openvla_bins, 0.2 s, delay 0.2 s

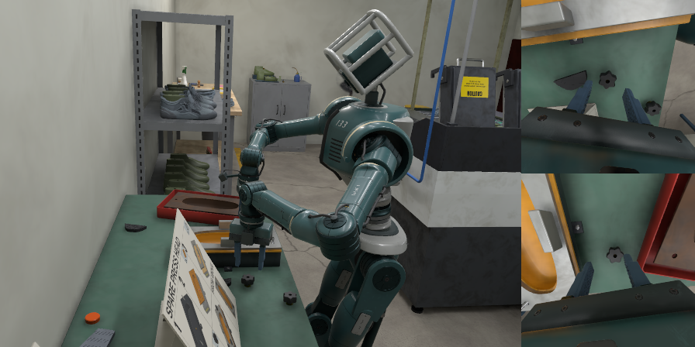R -59 146 1516, -14 95 29, -25 -32 92, 54. L -32 249 1238, -6 95 31, 97 12 -19, 54. Base. Camera 697, 6 -95 -31

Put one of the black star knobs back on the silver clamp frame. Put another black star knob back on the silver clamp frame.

128 128 129 133 62 106 125 128 128 128 128 128 128 126 128 128 128
